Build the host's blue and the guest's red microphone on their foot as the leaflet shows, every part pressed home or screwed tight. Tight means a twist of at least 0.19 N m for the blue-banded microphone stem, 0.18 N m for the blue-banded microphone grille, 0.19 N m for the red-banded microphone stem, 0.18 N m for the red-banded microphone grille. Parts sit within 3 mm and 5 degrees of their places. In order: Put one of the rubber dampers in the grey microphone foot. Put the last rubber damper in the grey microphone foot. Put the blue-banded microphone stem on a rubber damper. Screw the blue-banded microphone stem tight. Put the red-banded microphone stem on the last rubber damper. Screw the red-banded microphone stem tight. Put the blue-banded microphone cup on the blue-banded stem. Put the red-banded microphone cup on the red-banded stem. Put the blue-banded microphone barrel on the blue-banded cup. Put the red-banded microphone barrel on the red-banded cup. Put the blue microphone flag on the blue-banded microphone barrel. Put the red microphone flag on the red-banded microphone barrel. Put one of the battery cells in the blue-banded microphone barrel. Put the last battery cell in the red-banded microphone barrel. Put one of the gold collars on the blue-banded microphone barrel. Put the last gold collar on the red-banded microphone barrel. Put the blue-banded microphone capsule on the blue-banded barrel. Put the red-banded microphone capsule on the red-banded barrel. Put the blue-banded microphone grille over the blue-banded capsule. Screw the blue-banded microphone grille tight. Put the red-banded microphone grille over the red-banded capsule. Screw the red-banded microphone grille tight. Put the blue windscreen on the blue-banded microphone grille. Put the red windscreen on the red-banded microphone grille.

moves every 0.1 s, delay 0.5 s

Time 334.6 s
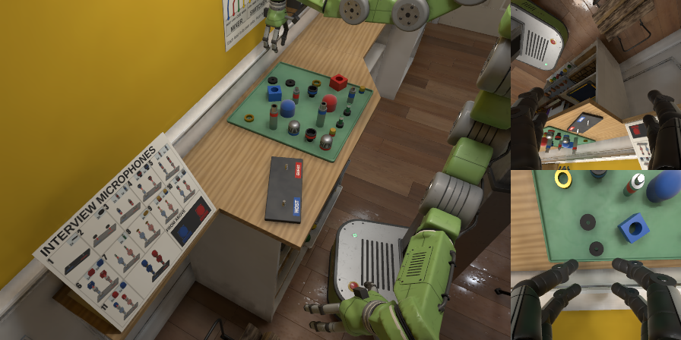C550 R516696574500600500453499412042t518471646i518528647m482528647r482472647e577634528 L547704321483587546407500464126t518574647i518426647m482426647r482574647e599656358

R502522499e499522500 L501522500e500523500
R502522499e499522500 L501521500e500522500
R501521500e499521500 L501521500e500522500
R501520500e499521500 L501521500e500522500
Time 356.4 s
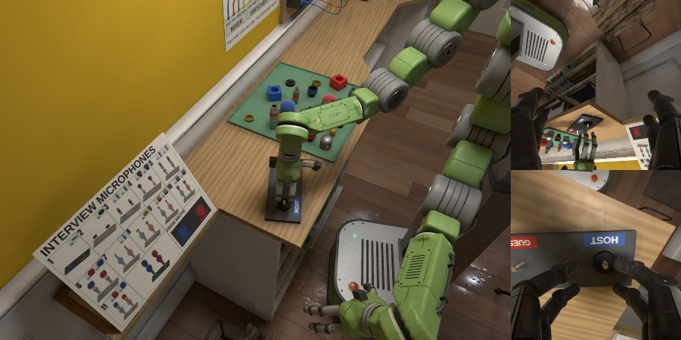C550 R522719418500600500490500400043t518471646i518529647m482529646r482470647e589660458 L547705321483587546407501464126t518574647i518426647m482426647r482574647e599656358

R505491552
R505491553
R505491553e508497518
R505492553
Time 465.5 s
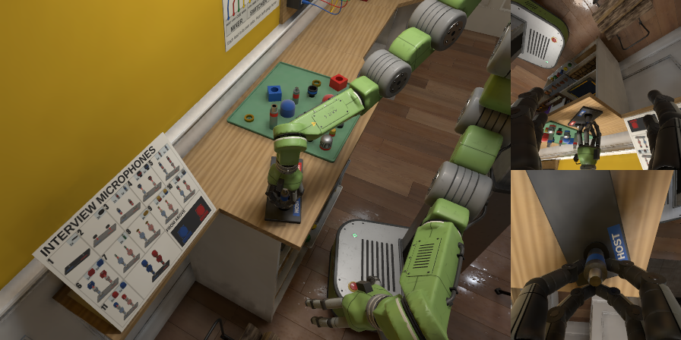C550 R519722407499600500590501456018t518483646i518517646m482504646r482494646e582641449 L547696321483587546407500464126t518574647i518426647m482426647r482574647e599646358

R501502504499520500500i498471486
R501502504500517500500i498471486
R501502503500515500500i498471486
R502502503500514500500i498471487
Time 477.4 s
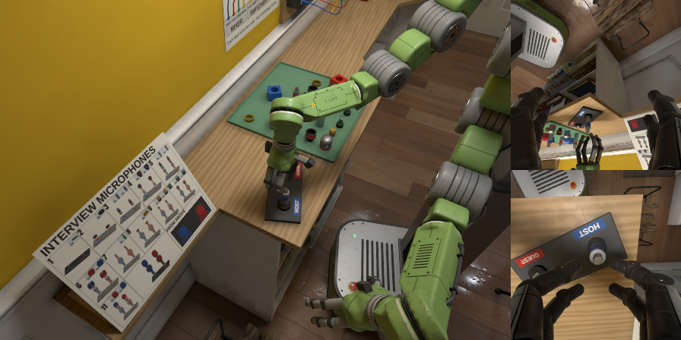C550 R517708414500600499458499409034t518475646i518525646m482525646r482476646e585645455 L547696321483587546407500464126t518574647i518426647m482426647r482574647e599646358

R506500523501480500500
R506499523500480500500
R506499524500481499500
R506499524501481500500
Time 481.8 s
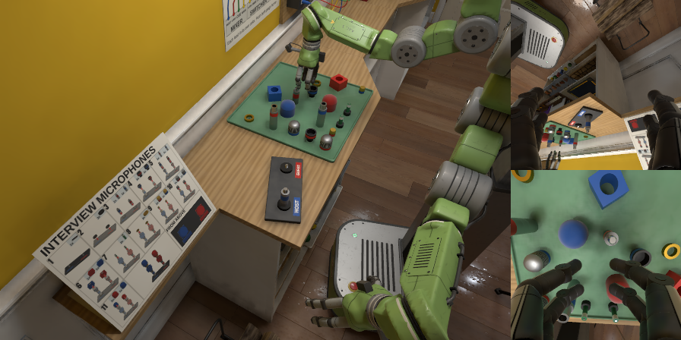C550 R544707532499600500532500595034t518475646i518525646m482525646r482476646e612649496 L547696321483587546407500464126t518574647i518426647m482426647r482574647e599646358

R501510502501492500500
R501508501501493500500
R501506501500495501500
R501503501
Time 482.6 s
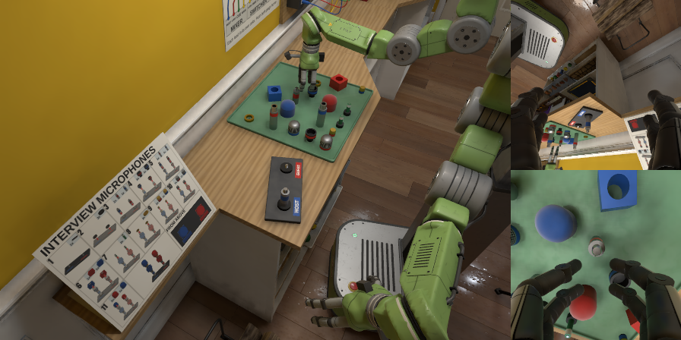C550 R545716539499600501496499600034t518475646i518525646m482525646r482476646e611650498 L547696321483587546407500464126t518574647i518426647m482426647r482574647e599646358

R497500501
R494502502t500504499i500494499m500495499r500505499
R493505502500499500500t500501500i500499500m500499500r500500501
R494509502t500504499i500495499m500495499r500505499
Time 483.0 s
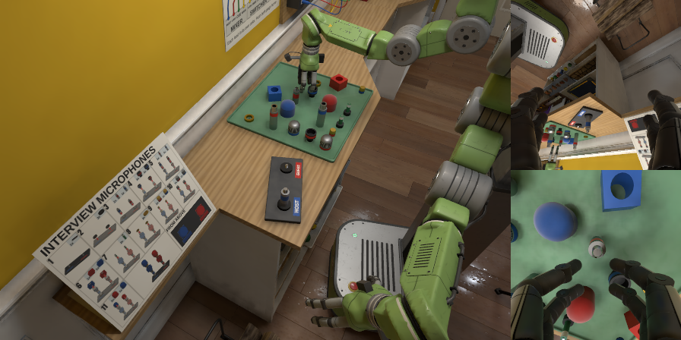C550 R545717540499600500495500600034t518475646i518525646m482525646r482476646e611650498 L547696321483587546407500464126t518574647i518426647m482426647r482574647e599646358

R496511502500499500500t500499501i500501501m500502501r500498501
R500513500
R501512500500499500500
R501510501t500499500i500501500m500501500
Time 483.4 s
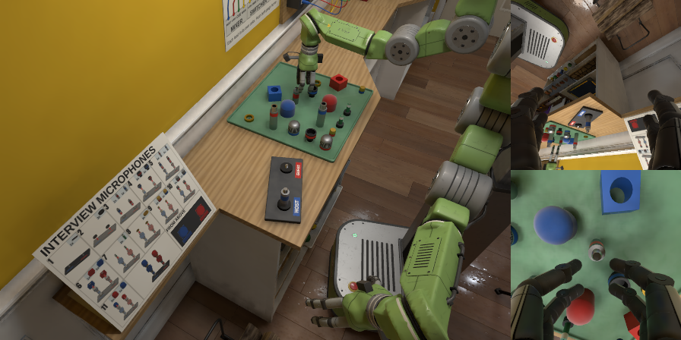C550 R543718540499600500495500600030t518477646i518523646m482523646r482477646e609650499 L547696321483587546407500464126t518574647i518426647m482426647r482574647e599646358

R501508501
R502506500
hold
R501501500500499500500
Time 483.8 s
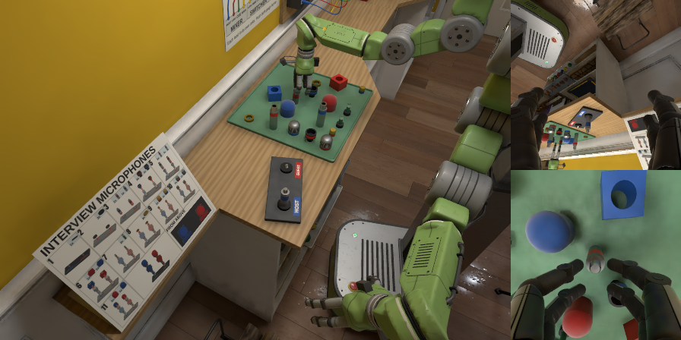C550 R541723540500600500494500600030t518477647i518523647m482523647r482477647e607651500 L547696321483587546407500464126t518574647i518426647m482426647r482574647e599646358

hold
hold
Rt500503500i500497500m500498500r500503500
Rt500505500i500495500m500495500r500505500
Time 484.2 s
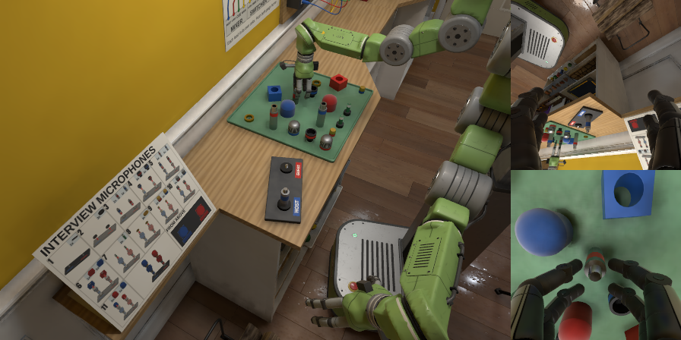C550 R541726540500600500493500600032t518476647i518524647m482524646r482476647e607652500 L547696321483587546407500464126t518574647i518426647m482426647r482574647e599646358

Rt500505500i500495500r500505500
Rt500505500i500495500m500495500r500505500
Rt500505500i500495500m500495500r500505500
Rt500501500i500499500m500495500r500505500
Rt500500499i500500499m500495500r500506500
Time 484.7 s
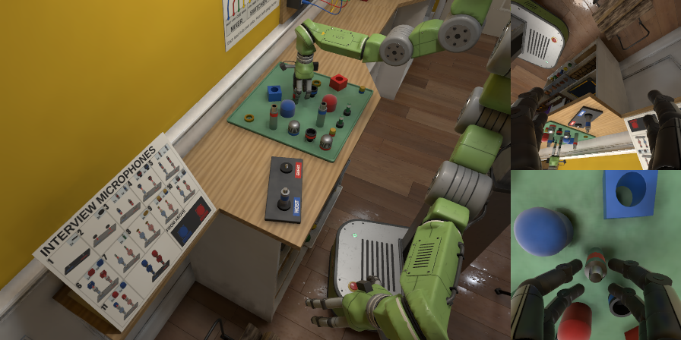C550 R541726540500600500492500600029t518477647i518522647m482523646r482477647e607651500 L547696321483587546407500464126t518574647i518426647m482426647r482574647e599646358

Rm500495500r500506500
Rm500495500r500506499
Rm500495500r500506500
Rm500495500r500505500
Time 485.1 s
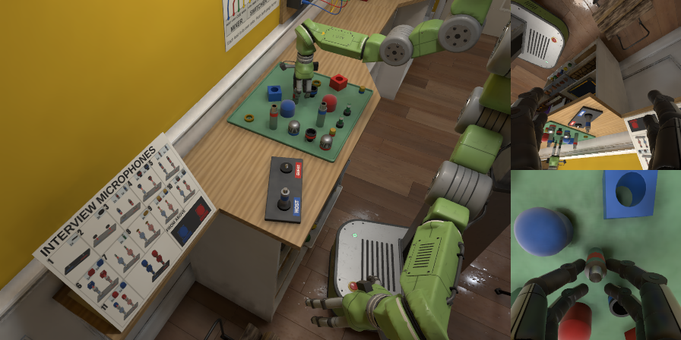C550 R541726540500600500492500600022t518481647i518519647m482517646r482483647e607651500 L547696321483587546407500464126t518574647i518426647m482426647r482574647e599646358

Rm500495500r500505500
Rm500495500
Rt500504499i500493498m500494497r500507497
Rt500513495i500481493m500483490r500518490
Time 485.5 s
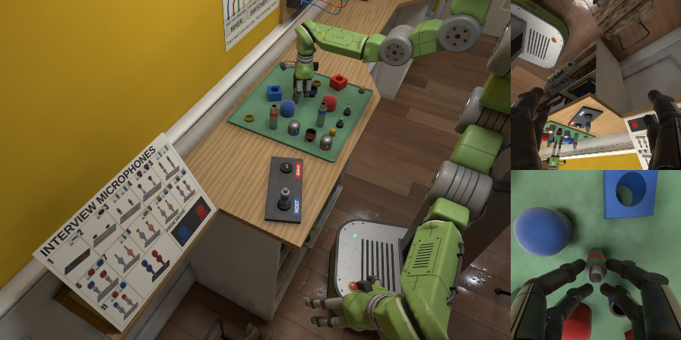C550 R541726540500600500492500600023t518481646i518520647m482511647r482490647e607651500 L547696321483587546407500464126t518574647i518426647m482426647r482574647e599646358

Rt500521491i500470486m500473483r500528482
Rt500522489i500469484m500471481r500530480
Rt500522490
hold
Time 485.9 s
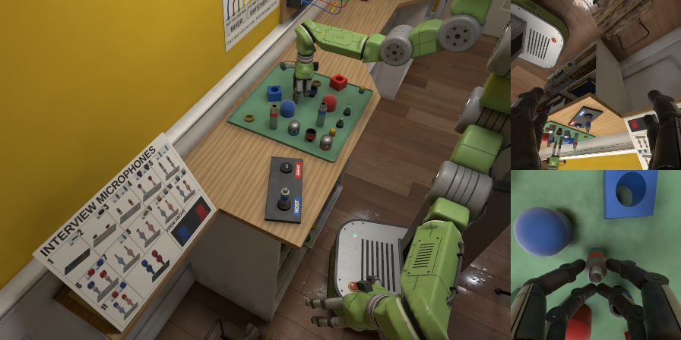C550 R541726540500600500492500600023t518481646i518520647m482507647r482494647e607651500 L547696321483587546407500464126t518574647i518426647m482426647r482574647e599646358

hold
R501496501
R501493501
R501489501
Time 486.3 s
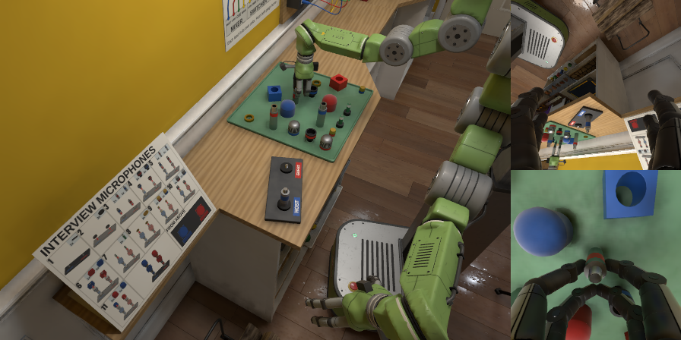C550 R541726540500600500492500600018t518483646i518517646m482505645r482496645e607651500 L547696321483587546407500464126t518574647i518426647m482426647r482574647e599646358

R501485500
R501479500
R501476500
R501471499
R501470495
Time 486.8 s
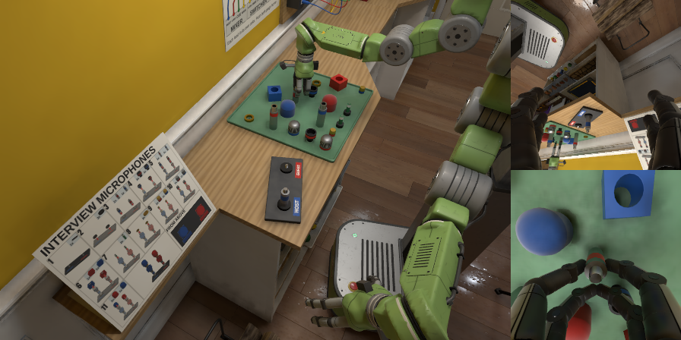C550 R541724540500600500492500600018t518483646i518517646m482505645r482496645e607651500 L547696321483587546407500464126t518574647i518426647m482426647r482574647e599646358

R498475482
R496485468
R495494457
R494498453
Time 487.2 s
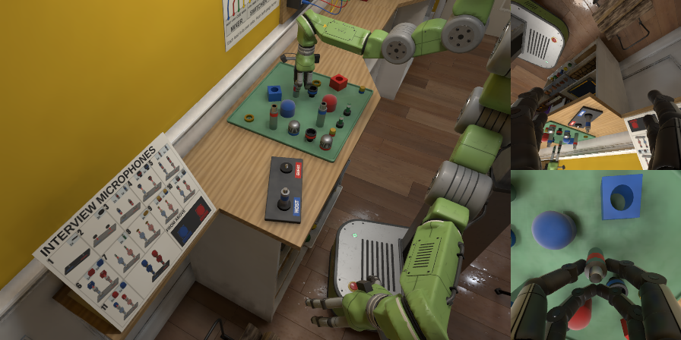C550 R541715540500600501492499600018t518483646i518517646m482505645r482496645e608648499 L547696321483587546407500464126t518574647i518426647m482426647r482574647e599646358

R494500450
R493499449
R493499450
R494500451
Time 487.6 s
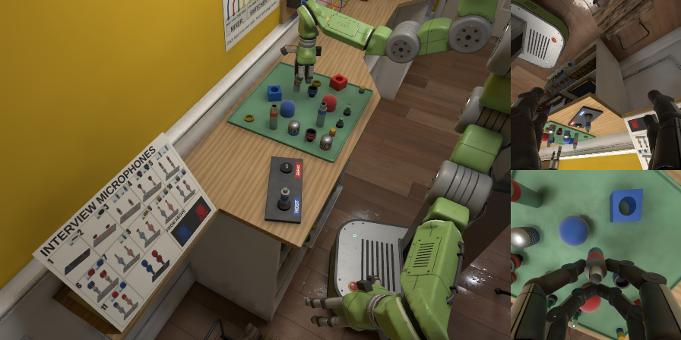C550 R540706531500600501492499600018t518483646i518517646m482505645r482496645e610647495 L547696321483587546407500464126t518574647i518426647m482426647r482574647e599646358

R494500451
R494499451
R493499451
R493500450
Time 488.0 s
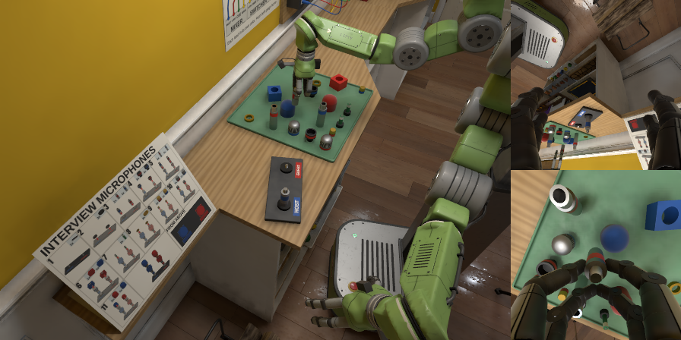C550 R537706509500600501492499600018t518483646i518517646m482505645r482496645e612649488 L547696321483587546407500464126t518574647i518426647m482426647r482574647e599646358

R493499450
R495499452
R495499456
R496500460
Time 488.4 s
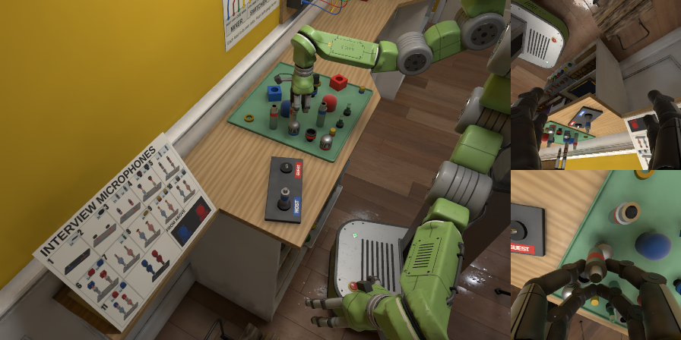C550 R534706487500600501492499600018t518483646i518517646m482505645r482496645e611649483 L547696321483587546407500464126t518574647i518426647m482426647r482574647e599646358

R497503465
R498508472
R498513481
R499517489
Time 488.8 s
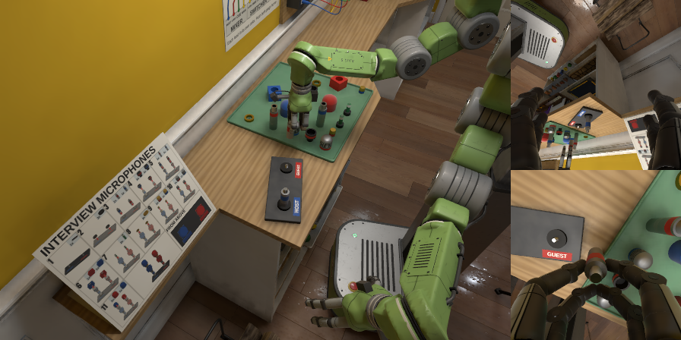C550 R531707465500600501492499600018t518483646i518517646m482505645r482496645e606649478 L547696321483587546407500464126t518574647i518426647m482426647r482574647e599646358

R500517496
R501513499
R501508500
R501504501
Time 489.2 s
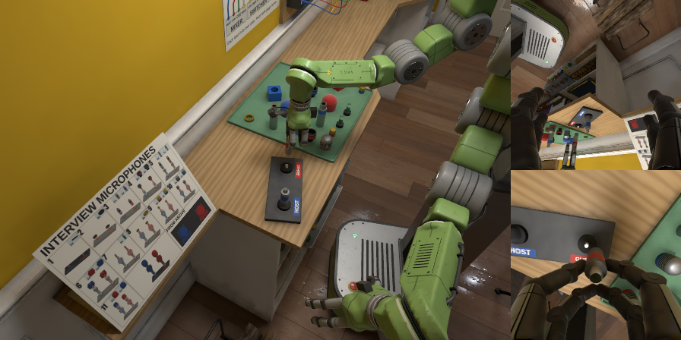C550 R529709451501600501492499600018t518483646i518517646m482505645r482496645e602649473 L547696321483587546407500464126t518574647i518426647m482426647r482574647e599646358

hold
R502500501
hold
hold
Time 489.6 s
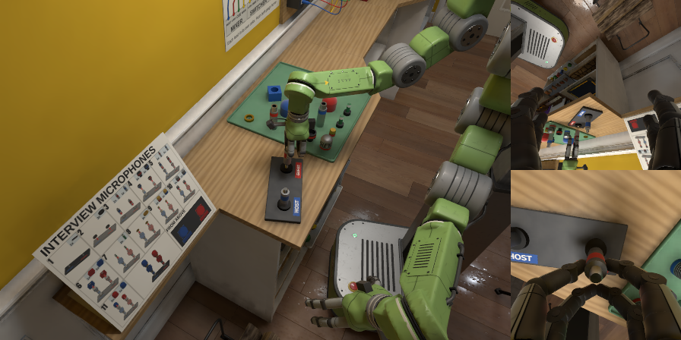C550 R529716449501600501492499600018t518483646i518517646m482505645r482496645e602651473 L547696321483587546407500464126t518574647i518426647m482426647r482574647e599646358

hold
R500500501
hold
R500501502
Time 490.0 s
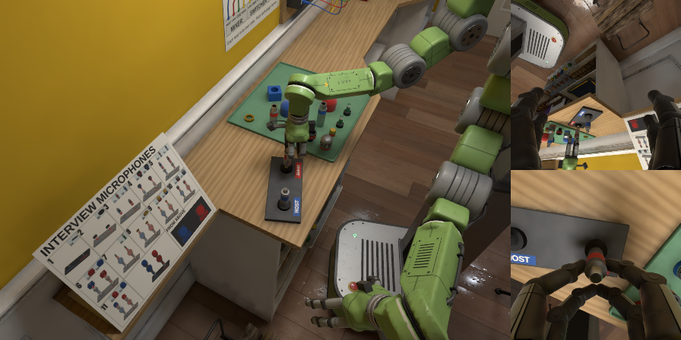C550 R529717449500600500492500600018t518483646i518517646m482505645r482496645e602651473 L547696321483587546407500464126t518574647i518426647m482426647r482574647e599646358

hold
R501501501
hold
R501501500
hold
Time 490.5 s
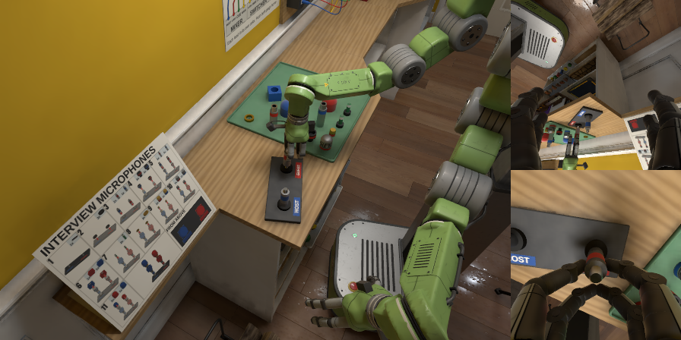C550 R528717449500600500492500600018t518483646i518517646m482505645r482496645e602651473 L547696321483587546407500464126t518574647i518426647m482426647r482574647e599646358

R501501501
hold
R502501501
R502502501
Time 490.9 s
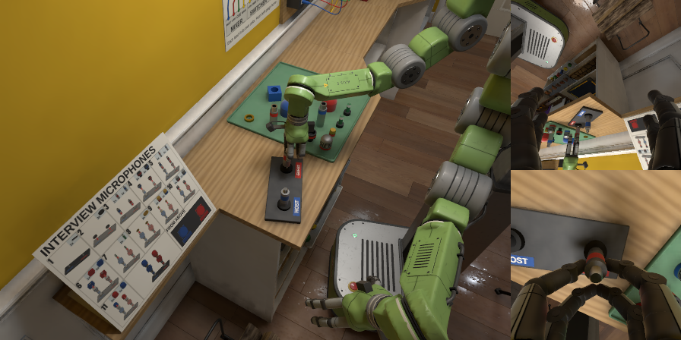C550 R528718449500600500492500600018t518483646i518517646m482505645r482496645e602652473 L547696321483587546407500464126t518574647i518426647m482426647r482574647e599646358

hold
R500501500
R501501500
R501501501
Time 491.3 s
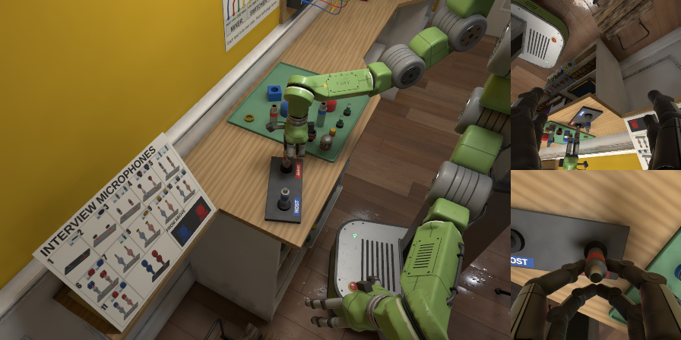C550 R528718449500600500492500600018t518483646i518517646m482505645r482496645e602652473 L547696321483587546407500464126t518574647i518426647m482426647r482574647e599646358

R500500501
R500501501
hold
R501499501
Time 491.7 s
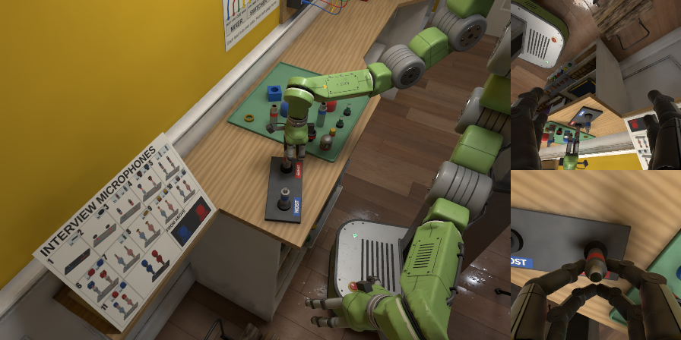C550 R528720449501600500492500600018t518483646i518517646m482505645r482496645e602652473 L547696321483587546407500464126t518574647i518426647m482426647r482574647e599646358

hold
R500500501
hold
hold
hold
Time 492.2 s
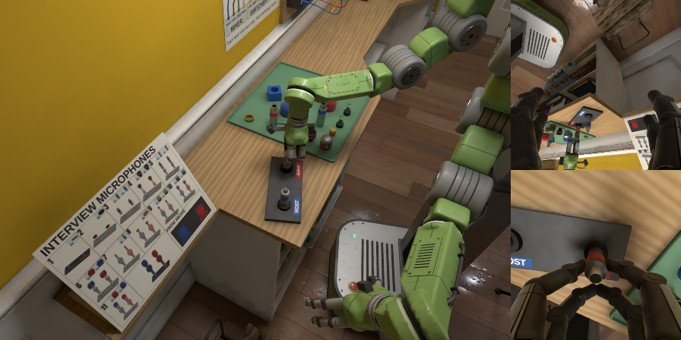C550 R528720449500600500492500600018t518483646i518517646m482505645r482496645e602652473 L547696321483587546407500464126t518574647i518426647m482426647r482574647e599646358

R500500501500501500500
R500500500500506500500
R500501499500511501500
R500501499500515501500
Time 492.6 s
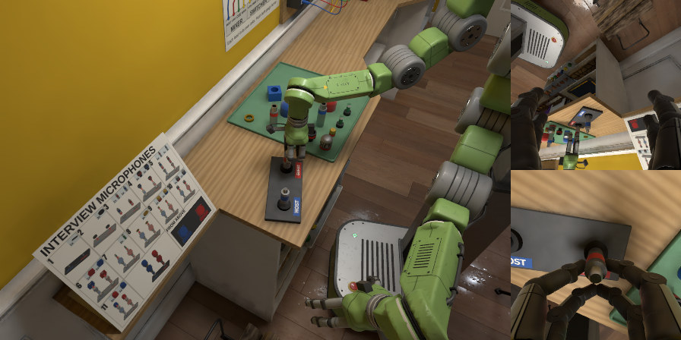C550 R528720449500600500492500600018t518483646i518517646m482505645r482496645e602652473 L547696321483587546407500464126t518574647i518426647m482426647r482574647e599646358

R500500498500518500500
R500501498500520500500
R500501498499520500500
R499501498499520500500
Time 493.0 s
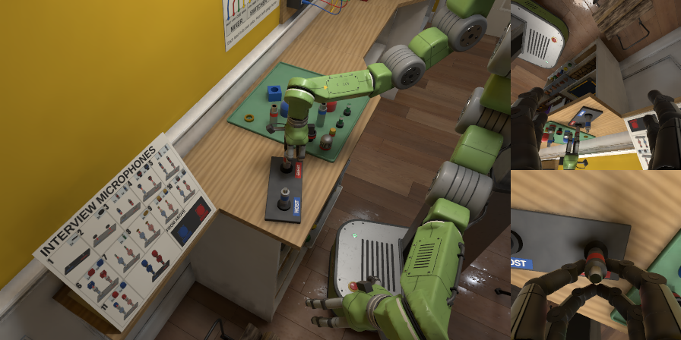C550 R528720449500600500498500600018t518483646i518517646m482505645r482496645e602652473 L547696321483587546407500464126t518574647i518426647m482426647r482574647e599646358

R499501498500520500500
R499501498500521500500
R499501498500521500500
R499500498500520500500
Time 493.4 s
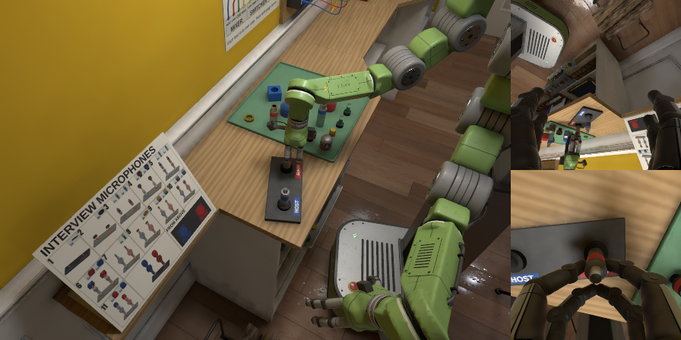C550 R528720448499600500524500597018t518483646i518517646m482505645r482496645e602653472 L547696321483587546407500464126t518574647i518426647m482426647r482574647e599646358

R498501499500520500500
R498501499499520500500
R498501499500520500500
R498501499500520500500
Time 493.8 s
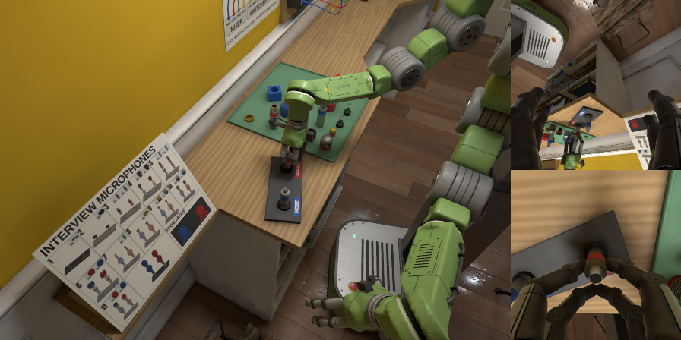C550 R528720446499600500552500586018t518483646i518517646m482505645r482496645e601653472 L547696321483587546407500464126t518574647i518426647m482426647r482574647e599646358

R498501499500520500500
R498501499499520500500
R498501500499520500500
R498501500500520500500
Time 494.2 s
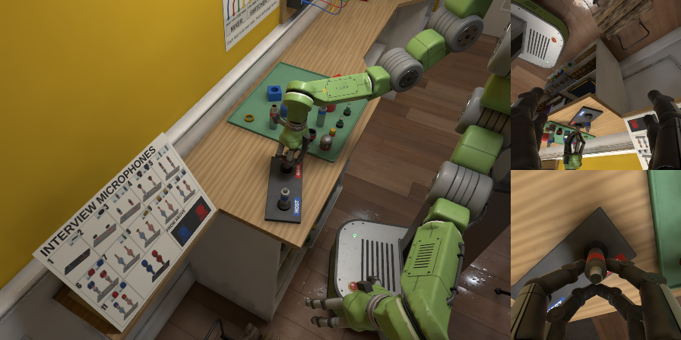C550 R527720445500600500574500567018t518483646i518517646m482505645r482496645e600654471 L547696321483587546407500464126t518574647i518426647m482426647r482574647e599646358

R498501500500520500500
R498501500500520500500
R497501501499520500500i499469484
R498501501499520500500i499469484
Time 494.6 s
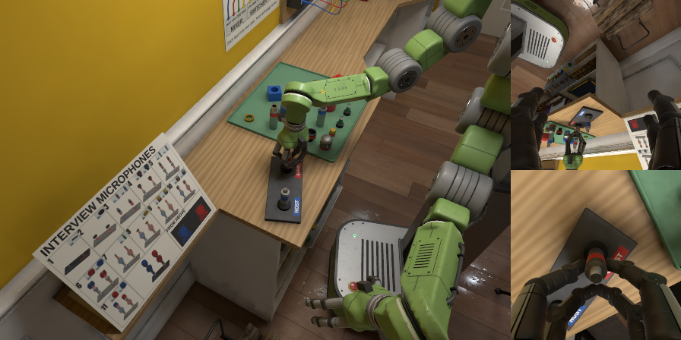C550 R526720445500600500591500542018t518483646i518517646m482505645r482496645e599654471 L547696321483587546407500464126t518574647i518426647m482426647r482574647e599646358

R498501501500520500500i499469485
R498501501500520500500i499469484
R498501501500520500500i499469484
R498501502500520500500i499469484
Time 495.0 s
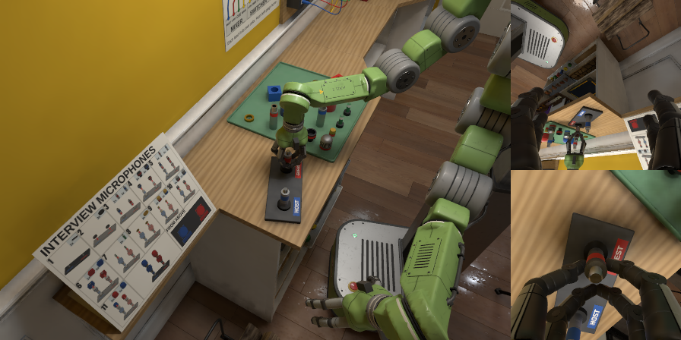C550 R525720444500600501599500513018t518483646i518518646m482505645r482496645e597654470 L547696321483587546407500464126t518574647i518426647m482426647r482574647e599646358

R498501502500520500500i499469484
R498501502499520500500i499469484
R498501502499520500500i499469484
R498501502500520500500i499469484
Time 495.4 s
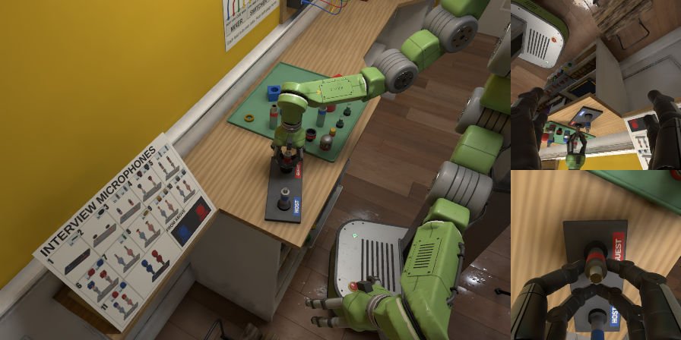C550 R524720444500600501599500484018t518483646i518517646m482505645r482496645e596654470 L547696321483587546407500464126t518574647i518426647m482426647r482574647e599646358

R498501503500520500500i499469484
R498501503500520501500i498469484
R499501503500520501500i498469484
R499501503500520500500i498469485
